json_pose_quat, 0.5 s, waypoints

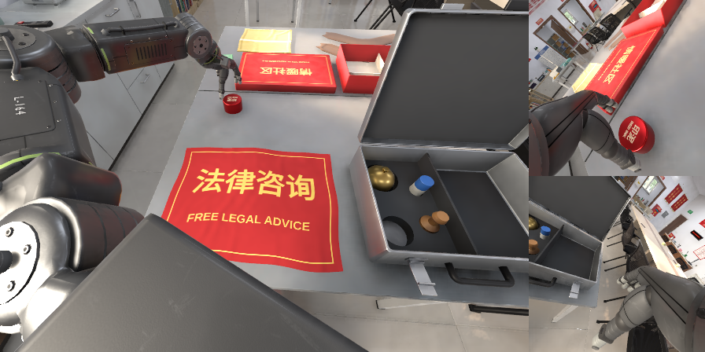R 347 -449 1032, 0 0 -100, 100 0 0, 81, tips 13 -10 103, 18 89 104, 3 89 105, -11 90 102, -24 88 86. L 585 435 861, -1 0 -100, -100 -6 1, 81, tips 12 9 103, 20 -88 104, 5 -88 105, -9 -34 56, -18 -33 50. Base. Head 30 55. Camera 115 36 1243, 49 29 -82, 50 -87 0
{"right": {"position": [0.347, -0.449, 1.032], "rotation": [0.001, -0.706, -0.708, 0.001], "gripper": 0.081, "thumb": [0.013, -0.010, 0.103], "index": [0.018, 0.089, 0.104], "middle": [0.003, 0.089, 0.105], "ring": [-0.011, 0.090, 0.102], "little": [-0.024, 0.088, 0.086]}, "left": {"position": [0.585, 0.435, 0.861], "rotation": [0.004, 0.729, -0.685, -0.001], "gripper": 0.081, "thumb": [0.012, 0.009, 0.103], "index": [0.020, -0.088, 0.104], "middle": [0.005, -0.088, 0.105], "ring": [-0.009, -0.034, 0.056], "little": [-0.018, -0.033, 0.050]}, "base": [0.000, 0.000, 0.000], "head": [0.525, 0.961]}

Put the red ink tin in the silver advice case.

{"right": {"position": [0.346, -0.450, 1.032], "rotation": [0.001, -0.706, -0.708, 0.000]}, "left": {"position": [0.587, 0.434, 0.816], "rotation": [0.002, 0.731, -0.682, 0.000], "gripper": 0.080, "thumb": [0.012, 0.009, 0.104], "index": [0.020, -0.087, 0.105], "middle": [0.005, -0.088, 0.106]}, "head": [0.523, 0.960]}
